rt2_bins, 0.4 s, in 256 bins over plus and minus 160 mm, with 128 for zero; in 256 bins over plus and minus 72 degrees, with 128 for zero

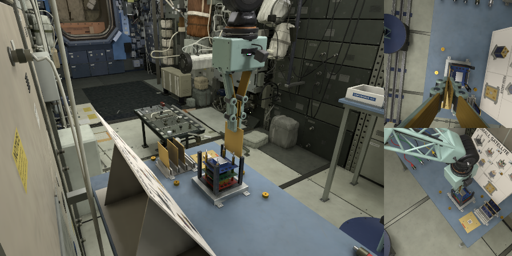R 818 -276 1031, 0 0 -100, 100 0 0, 1. Camera 1262 250 1327, -45 -79 -42, -87 50 -1

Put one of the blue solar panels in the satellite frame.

0 128 129 90 128 128 128 255
